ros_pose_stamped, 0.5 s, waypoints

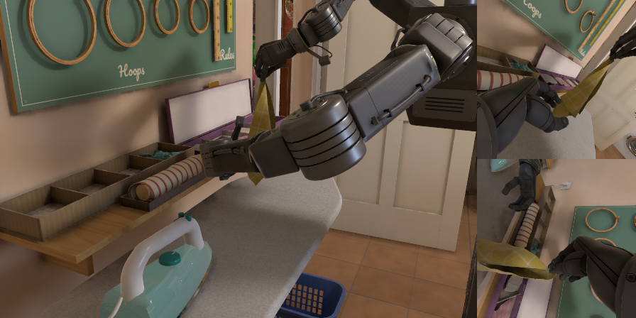R 490 27 1242, 61 -36 -71, 52 86 1, 0, tips 12 39 105, 18 42 105, 5 41 106, -10 38 102, -24 40 92. L 458 171 1090, -28 -92 -27, -96 29 -1, 27, tips 13 -19 105, 17 -59 105, 3 -60 105, -11 -60 102, -23 -62 91. Base. Camera -9 1013 1366, 48 -82 -30, -86 -50 0
right_pose: {position: {x: 0.4896, y: 0.0268, z: 1.2424}, orientation: {x: 0.249, y: 0.890, z: -0.100, w: 0.369}}
right_gripper: {position: 0.0000}
right_thumb: {thumb_x: 0.0125, thumb_y: 0.0391, thumb_z: 0.1047}
right_index: {index_x: 0.0180, index_y: 0.0418, index_z: 0.1054}
right_middle: {middle_x: 0.0049, middle_y: 0.0406, middle_z: 0.1061}
right_ring: {ring_x: -0.0102, ring_y: 0.0378, ring_z: 0.1024}
right_little: {little_x: -0.0236, little_y: 0.0402, little_z: 0.0916}
left_pose: {position: {x: 0.4575, y: 0.1711, z: 1.0896}, orientation: {x: 0.471, y: -0.642, z: 0.365, w: 0.483}}
left_gripper: {position: 0.0274}
left_thumb: {thumb_x: 0.0125, thumb_y: -0.0193, thumb_z: 0.1045}
left_index: {index_x: 0.0174, index_y: -0.0591, index_z: 0.1053}
left_middle: {middle_x: 0.0033, middle_y: -0.0596, middle_z: 0.1053}
left_ring: {ring_x: -0.0106, ring_y: -0.0600, ring_z: 0.1022}
left_little: {little_x: -0.0231, little_y: -0.0618, little_z: 0.0915}
base: {forward: 0.0000, left: 0.0000, turn_left: 0.000}

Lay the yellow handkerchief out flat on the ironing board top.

right_pose: {position: {x: 0.4707, y: 0.0223, z: 1.2523}, orientation: {x: 0.229, y: 0.894, z: -0.098, w: 0.371}}
right_gripper: {position: 0.0001}
right_thumb: {thumb_x: 0.0150, thumb_y: 0.0611, thumb_z: 0.0947}
right_index: {index_x: 0.0161, index_y: 0.0291, index_z: 0.0993}
right_middle: {middle_x: 0.0043, middle_y: 0.0329, middle_z: 0.1018}
right_ring: {ring_x: -0.0101, ring_y: 0.0386, ring_z: 0.1023}
right_little: {little_x: -0.0235, little_y: 0.0410, little_z: 0.0916}
left_pose: {position: {x: 0.4669, y: 0.1334, z: 1.0729}, orientation: {x: 0.397, y: -0.619, z: 0.367, w: 0.570}}
left_gripper: {position: 0.0267}
left_thumb: {thumb_x: 0.0124, thumb_y: -0.0193, thumb_z: 0.1045}
left_index: {index_x: 0.0174, index_y: -0.0593, index_z: 0.1054}
left_middle: {middle_x: 0.0033, middle_y: -0.0600, middle_z: 0.1053}
left_ring: {ring_x: -0.0107, ring_y: -0.0604, ring_z: 0.1022}
left_little: {little_x: -0.0231, little_y: -0.0608, little_z: 0.0915}
base: {forward: -0.0001, left: 0.0002, turn_left: 0.000}
